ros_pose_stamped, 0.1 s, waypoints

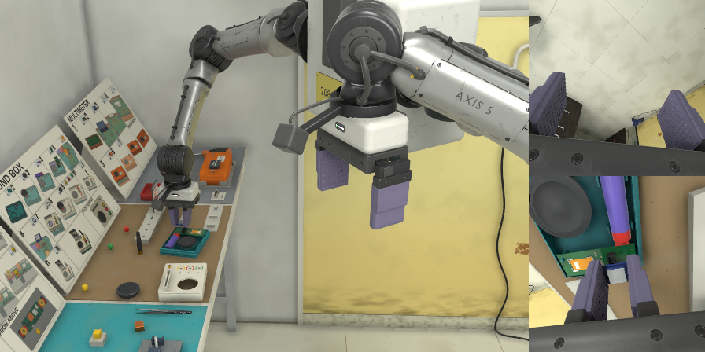R 295 -438 53, 0 0 -100, 77 -63 0, 23. L 367 441 531, 0 0 -100, 0 -100 0, 94. Base. Camera 737 947 847, -40 -81 -42, -89 46 -2
right_pose: {position: {x: 0.2953, y: -0.4384, z: 0.0526}, orientation: {x: 0.903, y: 0.429, z: -0.003, w: 0.001}}
right_gripper: {position: 0.0228}
left_pose: {position: {x: 0.3670, y: 0.4409, z: 0.5312}, orientation: {x: 1.000, y: 0.000, z: 0.000, w: 0.000}}
left_gripper: {position: 0.0940}
base: {forward: 0.0000, left: 0.0000, turn_left: 0.000}

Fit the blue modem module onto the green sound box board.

right_pose: {position: {x: 0.2933, y: -0.4375, z: 0.0456}, orientation: {x: 0.906, y: 0.423, z: -0.003, w: 0.001}}
right_gripper: {position: 0.0138}
left_pose: {position: {x: 0.3677, y: 0.4410, z: 0.5310}, orientation: {x: 1.000, y: 0.000, z: -0.001, w: 0.000}}
base: {forward: 0.0003, left: 0.0004, turn_left: -0.001}
